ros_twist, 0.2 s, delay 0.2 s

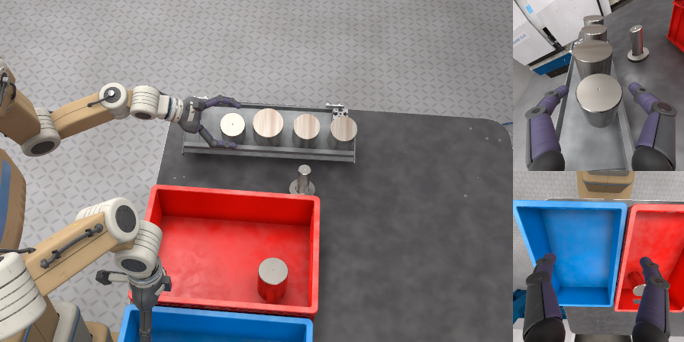R 407 -45 233, 0 0 -100, 0 100 0, 126, tips 0 -74 146, 0 74 147. L 482 530 123, 90 17 -41, 0 -93 -37, 93, tips 0 55 146, 0 -55 147. Camera 631 -527 1329, -5 60 -80, 99 10 2

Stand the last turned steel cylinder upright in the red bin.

right_twist: {linear: {x: 0.000, y: 0.000, z: 0.000}, angular: {x: 0.00, y: 0.00, z: 0.00}}
right_gripper: {position: 0.126}
right_thumb: {thumb_x: 0.000, thumb_y: 0.000, thumb_z: 0.000}
right_index: {index_x: 0.000, index_y: 0.000, index_z: 0.000}
left_twist: {linear: {x: 0.065, y: 0.021, z: -0.071}, angular: {x: 0.00, y: 0.00, z: 0.00}}
left_gripper: {position: 0.094}
left_thumb: {thumb_x: 0.000, thumb_y: 0.000, thumb_z: 0.000}
left_index: {index_x: 0.000, index_y: 0.000, index_z: 0.000}
